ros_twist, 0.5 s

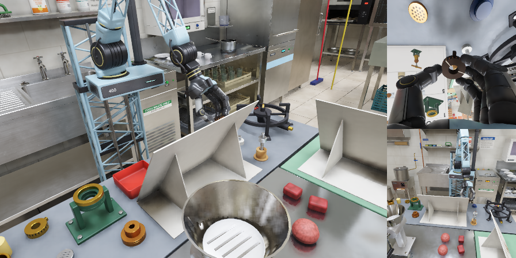R 638 195 141, 49 18 -85, -15 98 12, 51, tips 0 -33 175, 30 28 177, 0 41 179, -30 22 176. Camera 1333 -410 587, -72 50 -48, 59 80 -5

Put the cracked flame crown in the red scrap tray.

twist: {linear: {x: 0.002, y: -0.257, z: -0.017}, angular: {x: -0.20, y: -0.01, z: -0.06}}
gripper: {position: 0.036}
thumb: {thumb_x: 0.000, thumb_y: -0.002, thumb_z: 0.001}
index: {index_x: 0.000, index_y: 0.000, index_z: 0.000}
middle: {middle_x: 0.000, middle_y: 0.000, middle_z: 0.000}
ring: {ring_x: 0.000, ring_y: 0.000, ring_z: 0.000}
